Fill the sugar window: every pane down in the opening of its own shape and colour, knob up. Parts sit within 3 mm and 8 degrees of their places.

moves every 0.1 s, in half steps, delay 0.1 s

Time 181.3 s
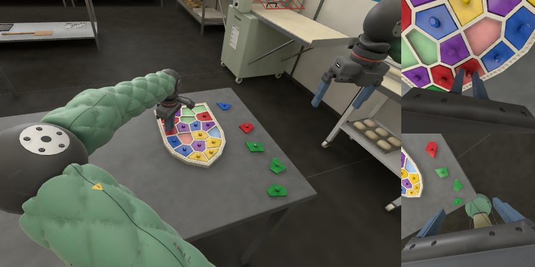C544 R599582369501600501600499503110e712581356 L478650410500600500456500410020e450560289

L501456499500500500512
L501454499
L501454499
L500462497
L500470497
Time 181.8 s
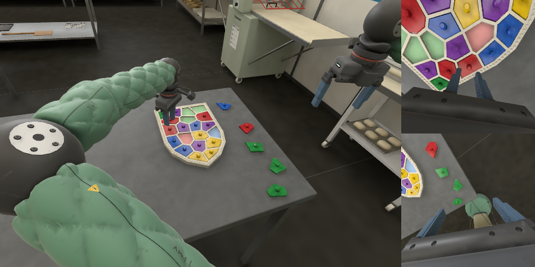C544 R599582369501600501600499503110e712581356 L478640410500600500456500410032e450557288

L502482496
hold
hold
hold
L501496499 B499500496
B496500483
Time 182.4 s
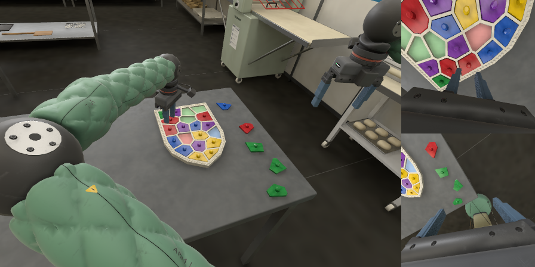C544 R599582369501600501600499502110e712581356 L478638410500600500456500410032e451556288

B492500466
B489501451
B487501440
B486501435
B486501436
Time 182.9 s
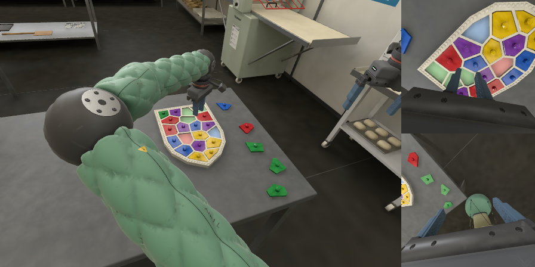C544 R628582364501600501599499485110e736581331 L516638426500600500441500419032e467556310

B487500441
B491500457
B495500474
hold
hold
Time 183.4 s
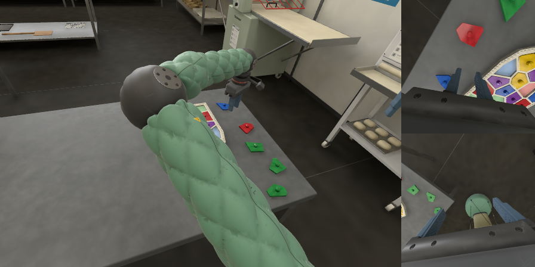C544 R648582357501600500596499471110e751581311 L546638434500600499431499428032e482556326

hold
hold
hold
hold
hold
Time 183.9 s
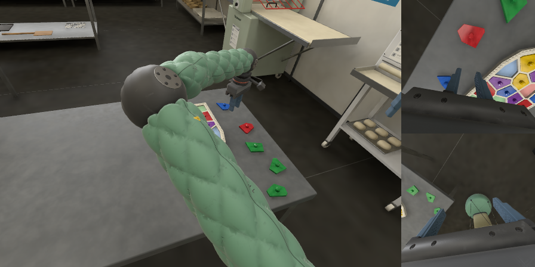C544 R648582357501600500596499471110e752581310 L546638434500600500431500428032e482556326

hold
L495498520500496500500
L490498545500490500500
L488500560500480500500
L488504560502470501500
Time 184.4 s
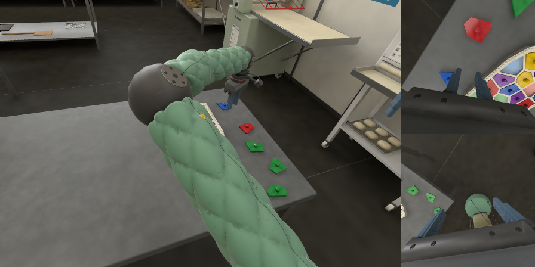C544 R648582357501600500596499471110e751581311 L544639442500600499436499423032e487557331

L489504551502464501500
L490502541502462501500
L491504532500460500500
L493508528500460500500
L494512527502462501500
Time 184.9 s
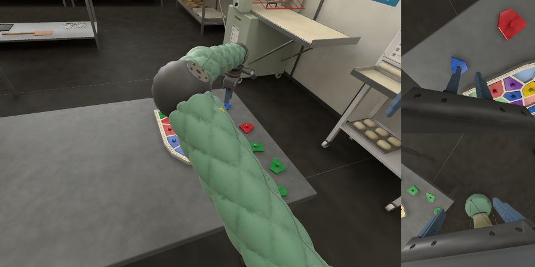C544 R648582357501600500596499472110e751581311 L541641454500600499466499406032e495558337

L496514523502462501500
L498518520502462501500
L497522517500464500500
L497530510500472500500
L499534506503480499500
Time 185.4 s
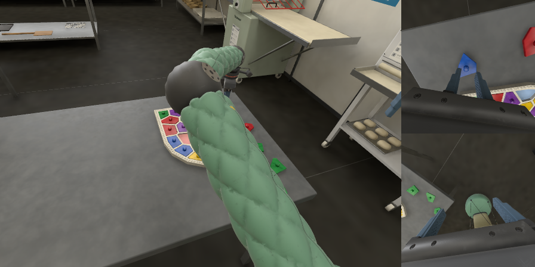C544 R648582357501600500596499471110e751581311 L540648459500600499498499400032e500560341

L502530501
L501524498500498500500
L501510498
L502500497
hold
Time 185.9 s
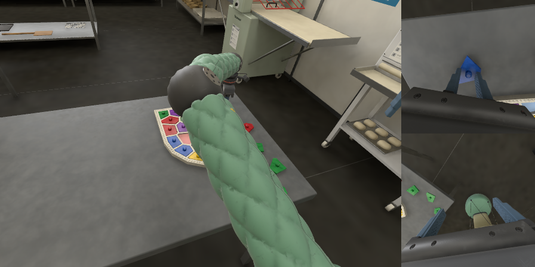C544 R648582358501600500596499471110e751581311 L540654460501600500501500400032e500562343

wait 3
L501496498
hold
L504494498
hold
hold
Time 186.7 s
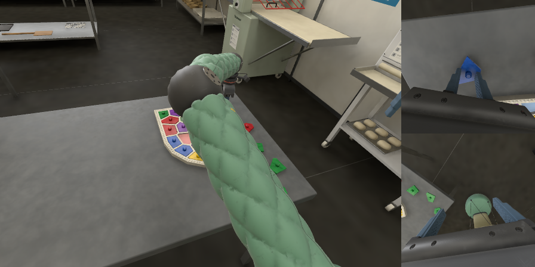C544 R648582357501600500596499471110e751581311 L540654460500600500501500400032e500562343

hold
L499496497500500500477
hold
hold
hold
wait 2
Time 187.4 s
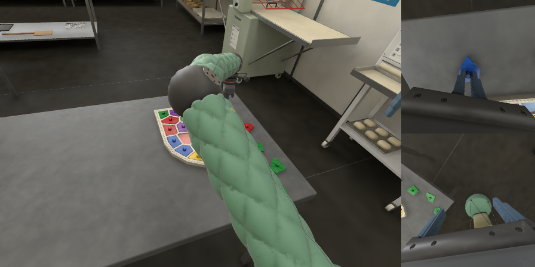C544 R648582357501600500596499471110e751581311 L540654460501600500501500400013e500563343

L502496497502500501495
L502496497502500501504
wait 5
L502492497
L502488497
L501480498
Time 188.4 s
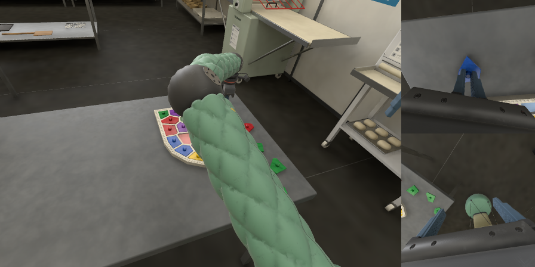C544 R648582358501600500596499471110e751581311 L540653460500600500501500400013e500562342

L499474495
L496464484500508500500
L492458470500518500500
L488458456500528500500
L486464448498534499500e474494480
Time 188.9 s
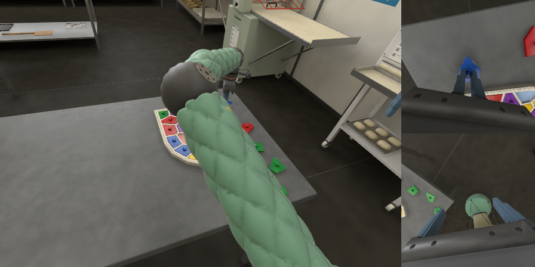C544 R648582357501600500596499472110e751581311 L538645455500600500490500401013e495559337

L485472445498538499500
L486478444500538500500
L485482443499538502500
L485482443499538502500
L485486443500538500500
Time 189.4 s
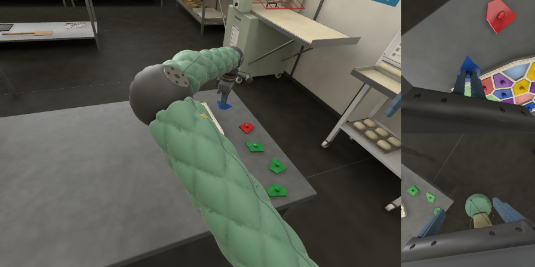C544 R648582357501600500596499471110e751581311 L534640441500600500457500410013e482557327

L486488441500540500500
L485488438498540499500
L484488440498538499500
L486492441500538500500
L486494444500538500500
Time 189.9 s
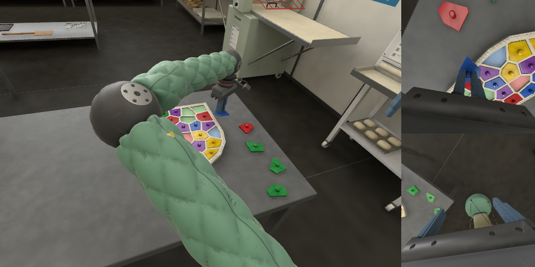C544 R648582357501600500596499471110e751581311 L530639426500600500428500430013e469561316

L486500444499538502500
L485504445499538502500
L485510443500538500500
L485516445498534499500
L488524456498528499500
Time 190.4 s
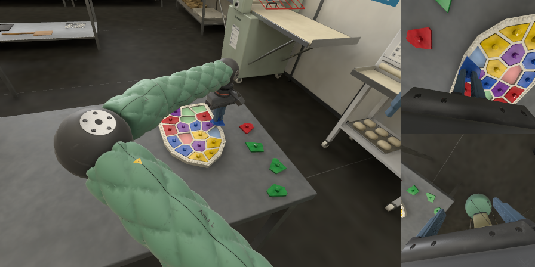C544 R648582357501600500596499471110e751581311 L526641413500600500409500458013e458569306

L494530466500520500500
R504498498 L497530482
L501524491500502500500
L502512497
hold
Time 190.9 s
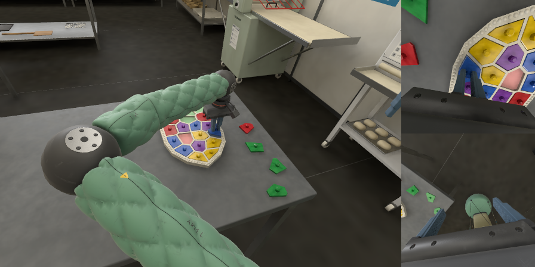C544 R648582358501600500596499471110e752581310 L525649408500600500406500467013e455573304

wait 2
L501496498
L500498500
L501500498
L502502497
L502502497
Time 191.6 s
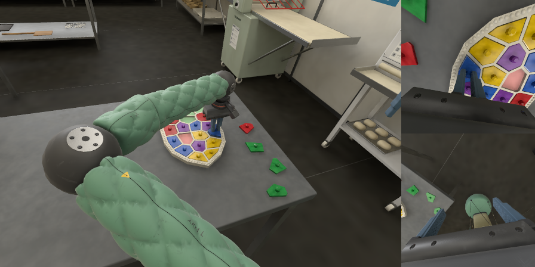C544 R648582357501600500596499471110e752581310 L525649409500600500406500466013e455573304

hold
L501500498
L499500497
L500502496
L502502497
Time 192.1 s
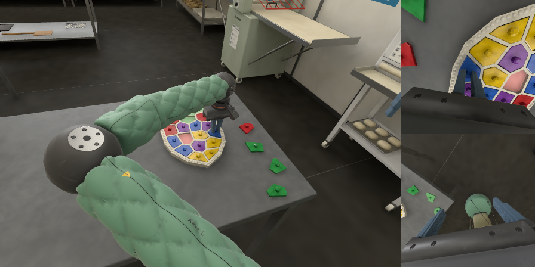C544 R648582357501600500596499471110e752581310 L525651409500600500406500466013e455574304

hold
L501498498
L499498497
L499500497
hold
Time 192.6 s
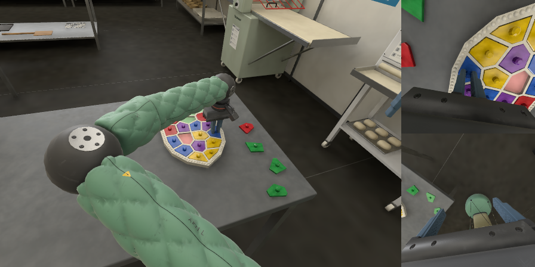C544 R648582357501600500596499471110e752581310 L525652409500600500406500466013e455574304

hold
L502498497500500500514
L502498497500500500507
hold
hold
hold
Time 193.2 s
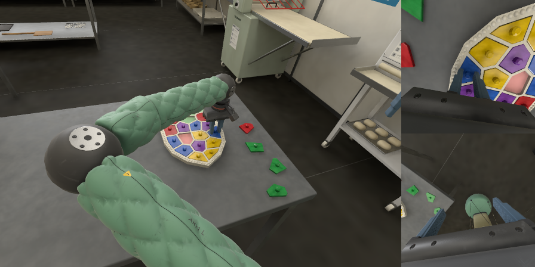C544 R648582357501600500596499471110e751581311 L525652409500600499406500466020e455574305

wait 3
L501482498
L504464493500500500512
L517450475500494500500
L533448452500486500500
L550458434500478500500
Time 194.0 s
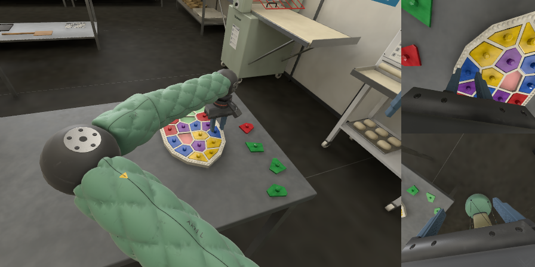C544 R648582357501600500596499471110e752581310 L529644404500600500407500462032e454572302

L561470422500474500500
L564482417500472500500
L565488413500472500500e499496497
L564492414500472500500e502496501
L564494414498472499500e507490504
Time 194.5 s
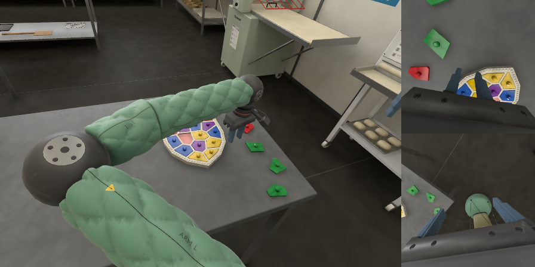C544 R648582357501600500596499471110e752581311 L545640384500600501420500440032e451572298

L565498415498472499500e512482507
L564500417498472499500e515476511
L565504415498472499500e518472513
L565508415500472500500e520470517
L566510414500470500500
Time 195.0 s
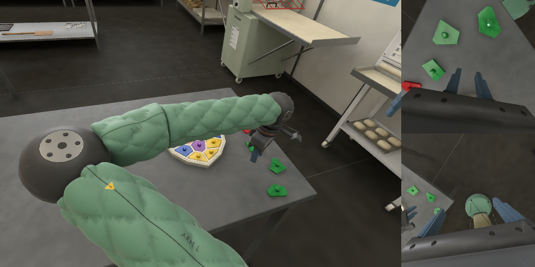C544 R648582357501600500596499471110e751581311 L561641362500600500438500422032e454567298

L563510419498472499500
L556520424498476499500
L548530433498480499500
L531534455498486499500
L518536473500492500500
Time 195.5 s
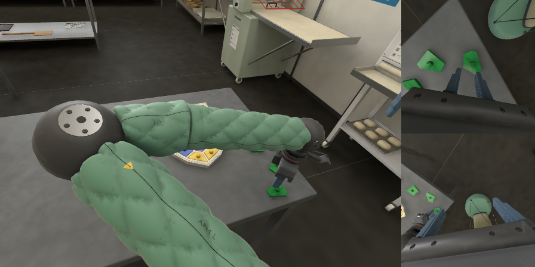C544 R648582357501600500596499471110e751581311 L574648345500600500455500411032e460558303

L509532489
L504526493e510510519
L502512497
hold
hold
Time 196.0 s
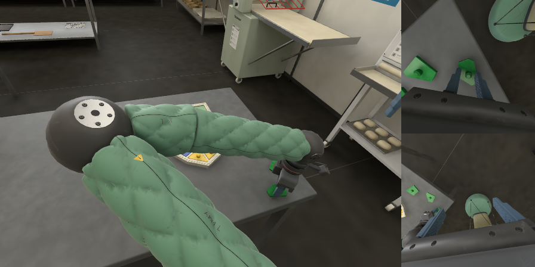C544 R648582357501600500596499471110e751581311 L575654344500600500456500410032e461559305

hold
L501496498500500500477
hold
hold
hold
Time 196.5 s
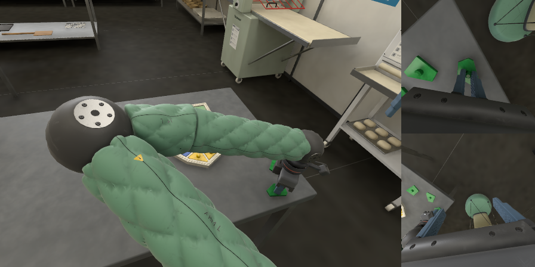C544 R648582357501600500596499471110e751581311 L575654344500600500456500410013e461560305

L502498497
L502498497500500500495
L502498497500500500504
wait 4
L499494497
L499490497
L499482497
L501476498500498500500
L496474502500486500500
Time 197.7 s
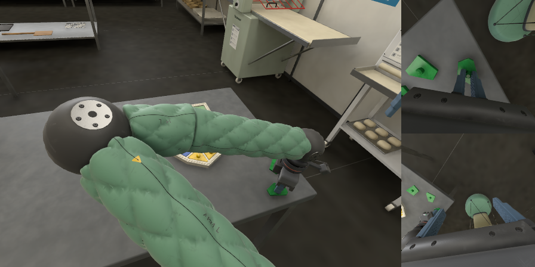C544 R648582357501600500596499471110e751581311 L575651344500600500456500410013e461559304

L491478508500472500500
L489482512500464500500
L488484514500462500500
L488486514502462501500
L486490513502464501500
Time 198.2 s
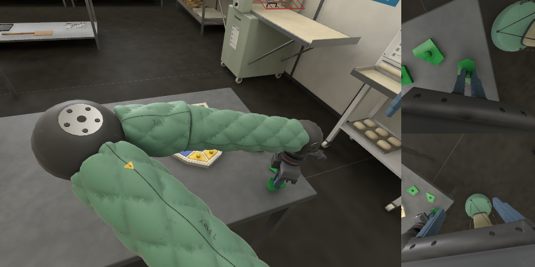C544 R648582357501600500596499471110e751581311 L572647347500600500485500401013e459559301

L486488513500462500500e497504501
L486488513500462500500e497506501
L486490513500462500500
L486490513500462500500
L488490514500462500500
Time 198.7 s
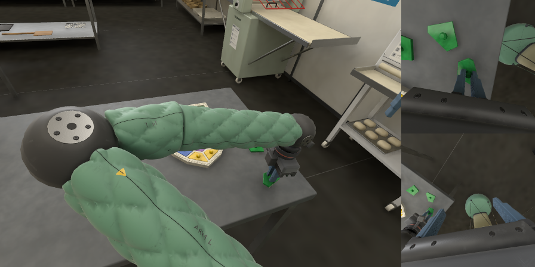C544 R648582357501600500596499471110e751581311 L568645351501600500520500402013e457560298

L488490514502464501500
L485490514502464501500
L484492516500462500500
L484492516500462500500
L485492514500462500500
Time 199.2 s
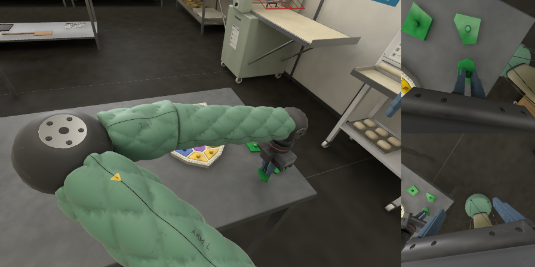C544 R648582357501600500596499471110e751581311 L563644356501600500551500414013e456559296

L485492514500462500500e502500504
L485492514500462500500e502500504
L484492516500462500500e502498504
L482492515502462501500e504496505
L481494517501462503500e504496505
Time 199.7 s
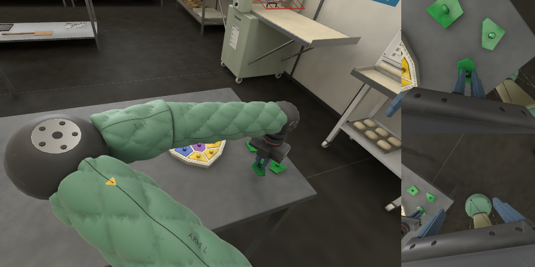C544 R648582357501600500596499471110e751581311 L559643360501600500578500437013e454560294

L483494518499464502500e507494504
L483492518500464500500e507494504
L483490518500462500500
L481492517500462500500
L479494516502464501500
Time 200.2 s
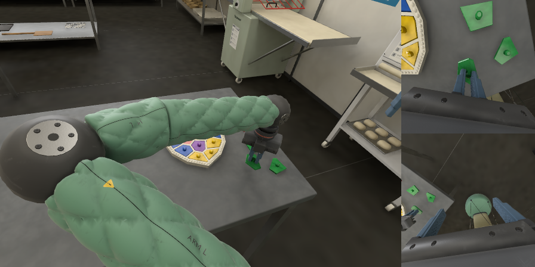C544 R648582357501600500596499471110e751581311 L554642365500600500594500466013e454559293

L479492520502462501500
L478492522500462500500
L477492524500462500500
L477492524500462500500
L476494525502462501500
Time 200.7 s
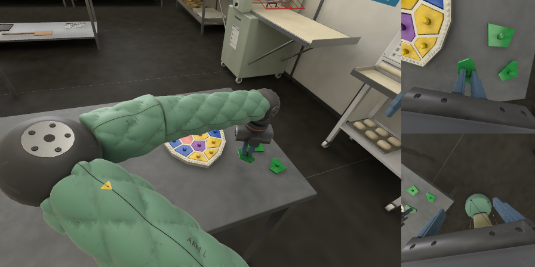C544 R648582357501600500596499471110e751581311 L548641372500600500600500500013e454558291

L475494527502462501500
L473492526500462500500
L472492525500462500500
L470492529500462500500
L470492531502462501500
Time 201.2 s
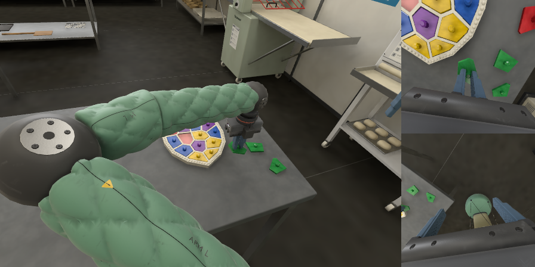C544 R648582357501600500596499471110e751581311 L541640379500600500594500534013e454557291

L469494533502462501500
L468494532502462501500
L463494536500462500500
L460494541500462500500
L455496546500464500500
